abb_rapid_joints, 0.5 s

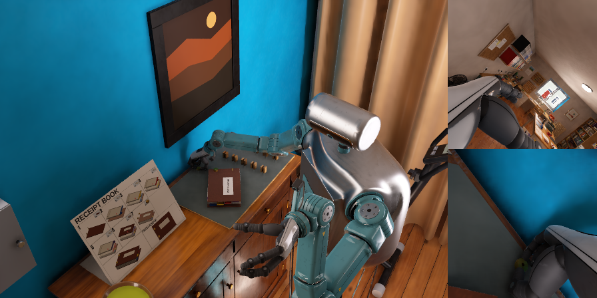R joints 6 45 16 72 34 -56 10, 417 -631 5, -1 0 -100, 85 -53 0, 7, tips 18 31 106, 18 62 108, 6 43 71. L joints 65 32 1 128 -1 -105 102, 465 408 611, 99 -11 0, -11 -99 0, 96, tips 15 12 123, 21 -106 124, 4 -106 125. Torso joints 514. Base. Camera 621 1024 1339, -16 -79 -59, -97 22 -3
T_ROB_R: MoveAbsJ [6.3,44.6,16.0,72.3,33.9,-56.4,10.3], vmax, fine, tool0;
T_ROB_R: g_MoveTo 6.6;
T_ROB_R: Set_thumb [17.7,30.8,105.8];
T_ROB_R: Set_index [17.9,61.6,107.5];
T_ROB_R: Set_middle [6.2,43.2,71.1];
T_ROB_L: MoveAbsJ [64.8,31.7,1.3,127.9,-1.0,-105.4,102.1], vmax, fine, tool0;
T_ROB_L: g_MoveTo 96.0;
T_ROB_L: Set_thumb [15.1,12.0,123.1];
T_ROB_L: Set_index [21.2,-105.6,124.2];
T_ROB_L: Set_middle [4.1,-106.2,125.3];
Set_torso [513.8];
Set_base [0.0,0.0,0.0];

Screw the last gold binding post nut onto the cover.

T_ROB_R: MoveAbsJ [5.9,45.3,16.6,74.0,34.2,-58.1,11.0], vmax, fine, tool0;
T_ROB_R: g_MoveTo 0.0;
T_ROB_R: Set_thumb [18.1,36.5,103.3];
T_ROB_R: Set_index [19.1,54.0,104.3];
T_ROB_R: Set_middle [6.3,43.2,66.1];
Set_base [0.1,0.1,0.0];
